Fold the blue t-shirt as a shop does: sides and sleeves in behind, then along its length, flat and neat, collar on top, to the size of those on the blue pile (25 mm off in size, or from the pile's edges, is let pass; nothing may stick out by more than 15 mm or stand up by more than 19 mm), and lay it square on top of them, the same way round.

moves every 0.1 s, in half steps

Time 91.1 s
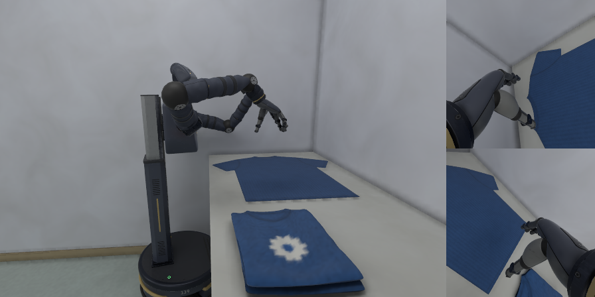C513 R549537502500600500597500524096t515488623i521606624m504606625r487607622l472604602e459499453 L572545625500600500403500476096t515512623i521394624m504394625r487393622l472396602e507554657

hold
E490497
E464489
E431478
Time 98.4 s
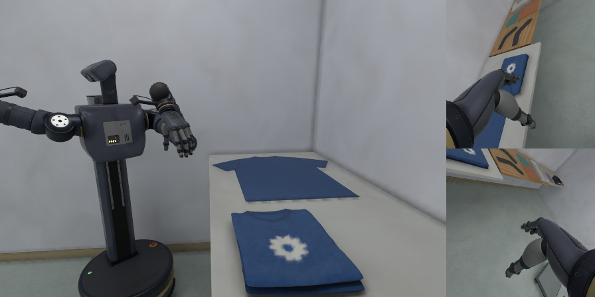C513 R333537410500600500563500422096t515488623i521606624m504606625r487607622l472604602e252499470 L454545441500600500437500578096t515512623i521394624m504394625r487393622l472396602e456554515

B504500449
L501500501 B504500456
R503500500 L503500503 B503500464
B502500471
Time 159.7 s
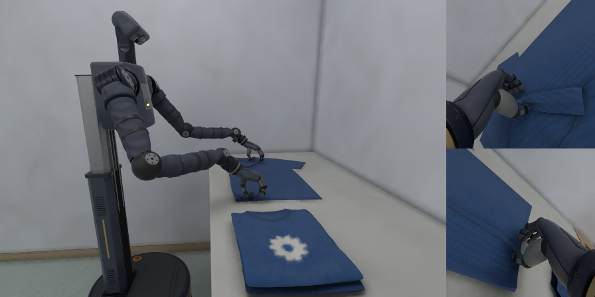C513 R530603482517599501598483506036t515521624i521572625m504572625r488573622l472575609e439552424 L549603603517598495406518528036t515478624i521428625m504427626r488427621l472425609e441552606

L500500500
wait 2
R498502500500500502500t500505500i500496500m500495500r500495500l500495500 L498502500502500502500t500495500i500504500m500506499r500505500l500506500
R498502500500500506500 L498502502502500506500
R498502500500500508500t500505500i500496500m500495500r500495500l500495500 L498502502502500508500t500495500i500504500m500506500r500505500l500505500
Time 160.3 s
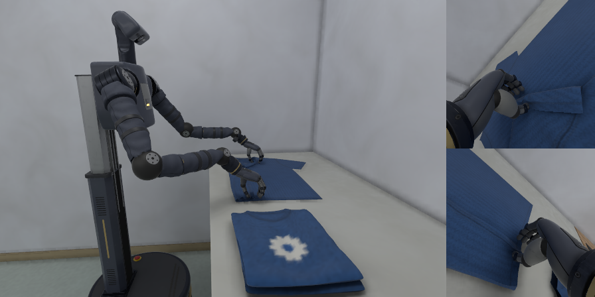C513 R530604482514599501599486506028t515525624i521568625m504568625r488569622l472570609e439552424 L549604604514599496405515528029t515475624i521431625m504433625r488431621l472431609e441552606

R496502502500500508500t500504500i500496500m500495500r500495500l500495500 L498502502502500508500t500495500i500504500m500504500r500505500l500505500
R496500502500500508500t500504500i500496500m500496500r500495500l500495500 L496502500504500508500m500505500r500505500l500505500
R496500500500500508500t500504500i500496500m500495500r500495500l500495500 L496500500504500506500t500495500i500504500m500505500r500505500l500505500
R498502500500500508500t500504500i500496500m500495500r500495500l500495500 L498500500502500506500t500495500i500504500m500505500r500505500l500505500
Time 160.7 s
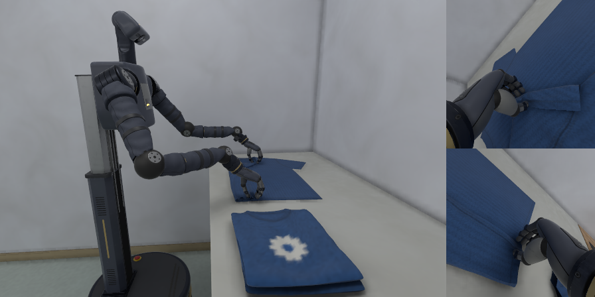C513 R529604482509600501599491506019t515529624i521564625m504563625r488563622l472565609e441551425 L548604604509600498405509528020t515471625i521435625m504438625r488437621l472436609e443551606

R498502500500500508500t500504500i500496500m500495500r500495500l500495500 L498502502502500508500t500495500i500504500m500505500r500505500l500505500
R496502500500500508500t500504500i500496500m500495500r500495500l501494500 L498502502502500508500t500495500i500504500m500505500r500505500l500505500
R496502500500500508500t500505500i500496500m500495500r500495500l501494500 L496502500502500508500t500495500i500504500m500505500r500505500l501505500
R496502500500500508500t500505500i500496500m500495500r500495500l500494500 L496502500502500506500t500495500i500504500m500505500r500505500l501505500
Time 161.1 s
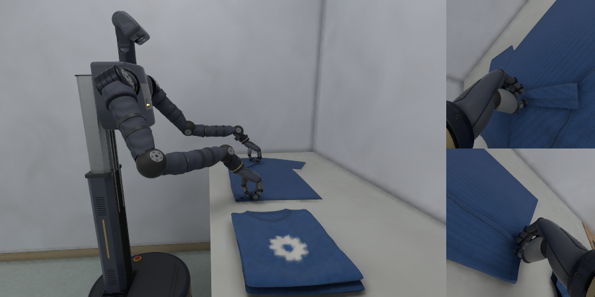C513 R528605482503600500600497506009t515534624i521559625m504556625r488557622l473557609e442550425 L547604604503600499404503528009t515465625i521440625m504444625r488443622l472442609e445550606

R498500500500500506500t500505500i500496500m500495500r500495500l500495500 L498502502504500506500t500494500i500504500m500505500r500505500l500505500
R498500500500500504500t500505500i500495500m500495500r500495500l500495500 L498502500t500494500i500504500m500506500r500505500l500505500
Rt500505500i500495500m500495500r500495500l500495500 Lt500493499i500505500m500506499r500505500l500505500
Rt500506500i500495500m500495500r500495500 Lt500491499i500506500m500507499r500505500
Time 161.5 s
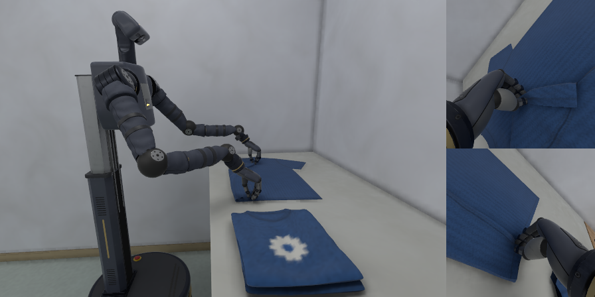C513 R528605482500600500600500506000t515538625i521554626m504551626r488550622l472550610e443550425 L546605604500600500404500529002t515463626i521443626m503448627r487450622l472450609e445549606

R500500500t500508499i500494499m500495499 Lt500496498i500507499m501504498
Rt500506499i500493498 Li500509498m501503498l500501500
Rt501512496m501495498 Lt500492498i500505499m501505498
Rt503526489i498486494m501491495 Lt502477493i499510496m500508497
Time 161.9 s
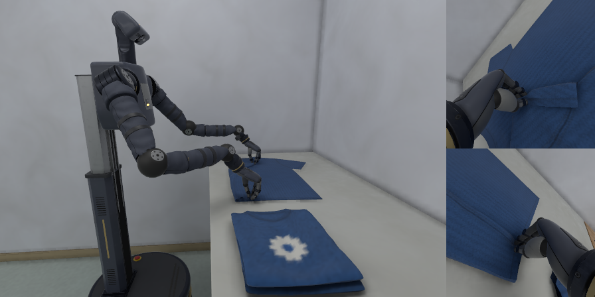C513 R528605482500600500600500506000t515539626i522552626m504550627r488547622l472549609e443550425 L546605604500600500404500529002t515464626i521447626m504449627r487453622l472451609e445549606

Rt505539480i497480491m501487493 Lt504464484i498517492m501511494
Rt506541477i498478489m502486492 Lt505456477i498522489m502514492
R500498500t506539478 L496496502
R498492500 L490484503500498500500
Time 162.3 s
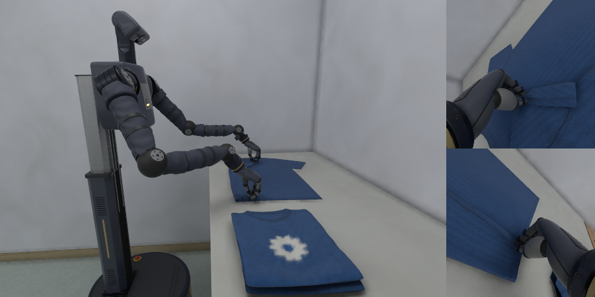C513 R527604482500600500600500506000t514542625i520551626m502549626r488547622l472549609e443550425 L546604604500600500404500528000t514462626i520446626m501449627r487453622l472451609e445549606

R494484500m502487493 L484472505500494500500
R490480499 L478462507500494500500
R488478499 L474456506498494500500
R486480499e499492486 L472454504500494500500
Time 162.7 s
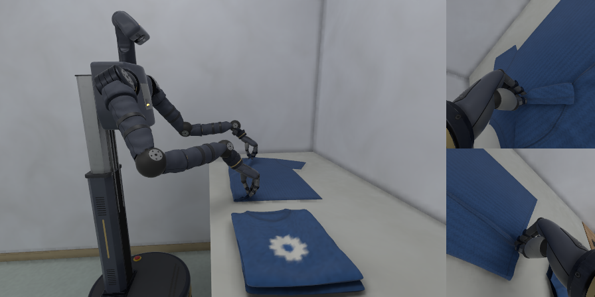C513 R525600482500600500600500506000t515543625i521551626m506550627r488547622l472549609e443549424 L541595606501600500403501524000t514462626i520446626m501449627r487453622l472451609e440552610

R484480499 L470456506500494500500
R484482499 L470460504500494502500
R484486499 L472464504500494502500
R484488497 L476470505500494500500
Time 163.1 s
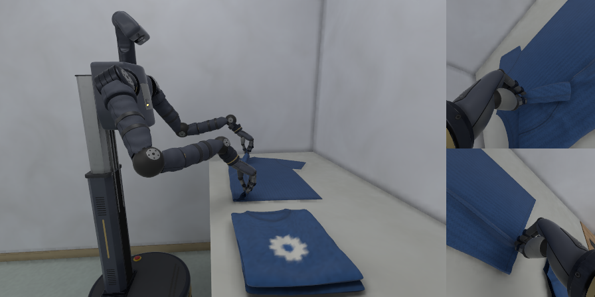C513 R522597481500600500600500506000t515543625i521551626m506550627r488547622l472549609e442548421 L535587607500600500402500519000t514462626i520446626m501449627r487453622l472451609e434553613

R488492499 L482482503
L492490502
R500500500
hold
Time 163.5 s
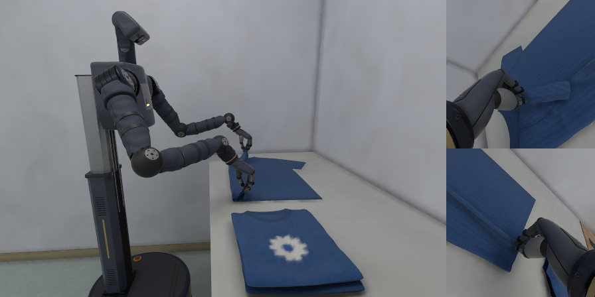C513 R521596481500600500600500506000t515543625i521551626m506550627r488547622l472549609e441548420 L533585607500600500402500518000t514462626i520446626m501449627r487453622l472451609e432554615

hold
hold
hold
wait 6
R496496500 L490488499500496500500
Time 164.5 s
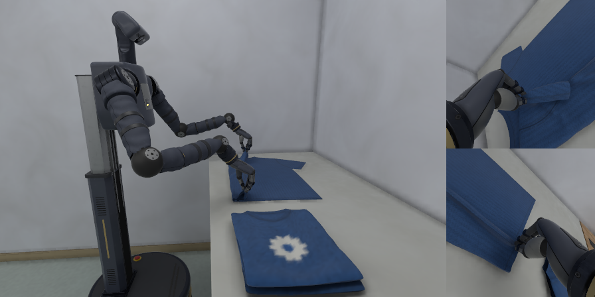C513 R521596481500600500600500506000t515543625i521551626m506550627r488547622l472549609e441548420 L533585607500600500402500519000t514462626i520446626m501449627r487453622l472451609e432554615

R490492499 L478476501500494500500
R486488499 L468470502500492500500
R484488499 L462466502500492500500
R482488499 L458468501500490500500
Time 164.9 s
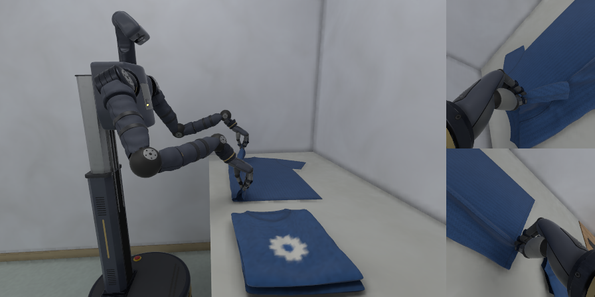C513 R518594481500600500600500506000t515543625i521551626m506549627r488547622l472549609e440548419 L527579607501600500401501513000t514462626i520446626m501449627r487453622l472451609e427555617

R480488497 L452472503500488502500e468512504
R478490499 L444476499500488502500
R476490499 L440480498500486500500
R474490498 L434484498500484500500
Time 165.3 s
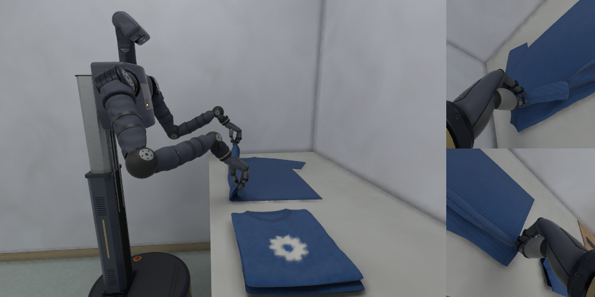C513 R514591481500600500600500506000t515543625i521551626m506549627r488547622l472549609e438547416 L515574607501600500400501504000t514462626i520446626m501449627r487453622l472451609e418557618

R472492500 L430488498500484502500
R472496500 L432494498500486502500
R474498500 L434500498500486502500
R476500499 L436506496500486502500
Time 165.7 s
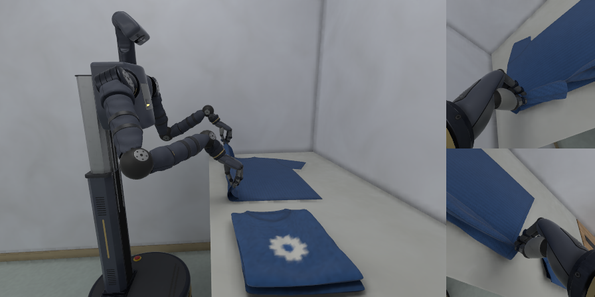C513 R509590481500600500600500506000t515543625i521551626m506549627r488547622l472549609e434547414 L502572607501600500400501494000t514461626i520446626m501449627r487453622l472451609e406560618

R476502499 L442510496500488500500
R478504499 L448512497500488500500
R480506501 L452516497500490502500
R484506499 L458516497500492502500
